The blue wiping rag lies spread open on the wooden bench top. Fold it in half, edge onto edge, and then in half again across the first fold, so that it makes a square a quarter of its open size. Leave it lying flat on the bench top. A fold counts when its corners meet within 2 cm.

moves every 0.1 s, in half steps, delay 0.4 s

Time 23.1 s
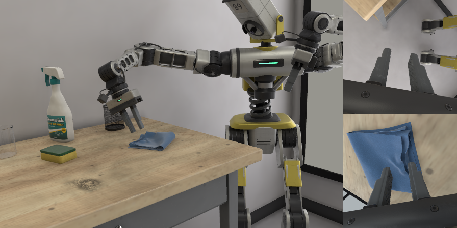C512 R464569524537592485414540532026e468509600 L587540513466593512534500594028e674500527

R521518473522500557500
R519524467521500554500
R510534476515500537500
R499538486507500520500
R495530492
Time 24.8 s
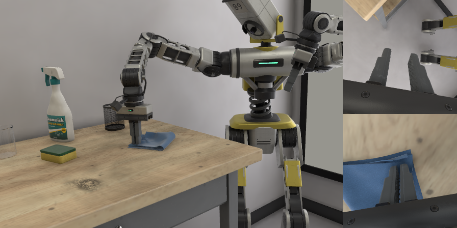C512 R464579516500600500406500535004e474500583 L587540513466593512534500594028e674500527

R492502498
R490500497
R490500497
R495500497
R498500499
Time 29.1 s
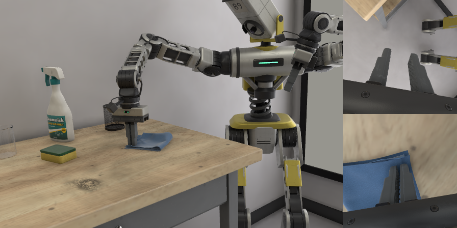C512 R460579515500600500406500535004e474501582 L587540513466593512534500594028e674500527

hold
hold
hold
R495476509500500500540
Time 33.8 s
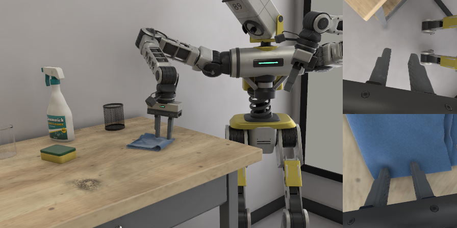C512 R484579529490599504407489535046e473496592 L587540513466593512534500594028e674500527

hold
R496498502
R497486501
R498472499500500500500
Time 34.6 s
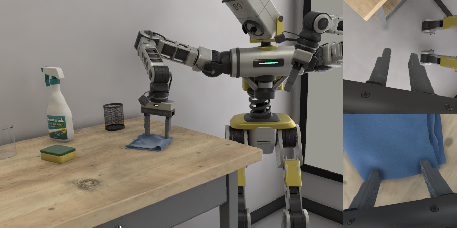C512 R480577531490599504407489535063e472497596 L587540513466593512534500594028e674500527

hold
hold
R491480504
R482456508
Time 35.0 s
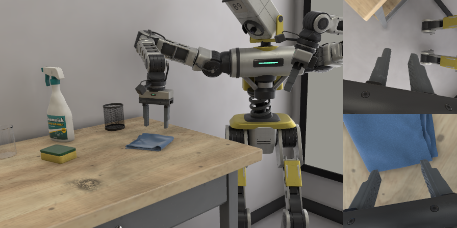C512 R480569531495600502406495535063e471497599 L587540513466593512534500594028e674500527

R470440512
R459434515e495508527
R449434516499500497500e494512529
R445438519499500495500
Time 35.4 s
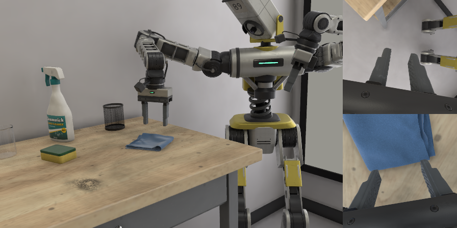C512 R477563532495600502406495535063e471496601 L587540513466593512534500594028e674500527

R449452519499500495500
R458466517499500495500
R476482509
R492494502
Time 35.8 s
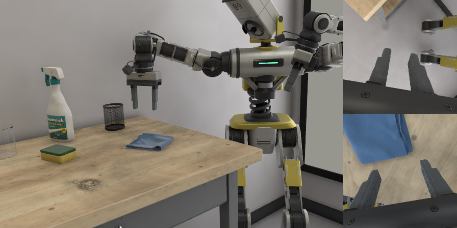C512 R468551535498600501406498535063e470498607 L587540513466593512534500594028e674500527

hold
hold
hold
hold
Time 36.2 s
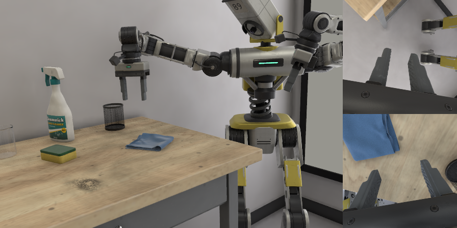C512 R462546538500600500406500535063e470499609 L587540513466593512534500594028e674500527

hold
hold
hold
hold
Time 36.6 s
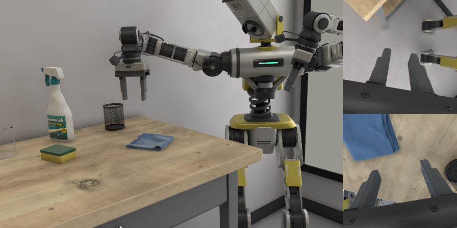C512 R462546538500600500406500535063e470499609 L587540513466593512534500594028e674500527

hold
hold
hold
hold
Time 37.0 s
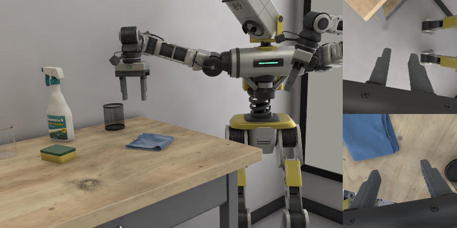C512 R462546538500600500406500535063e470499609 L587540513466593512534500594028e674500527

done
